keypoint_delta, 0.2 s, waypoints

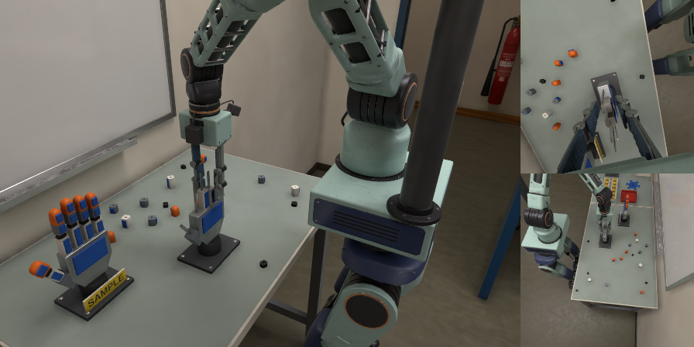R -111 465 778, 0 100 0, 88 0 -48, 38. Base. Camera 644, 0 48 88, 100 -1 0

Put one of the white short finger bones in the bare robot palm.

R500491500 B500500500
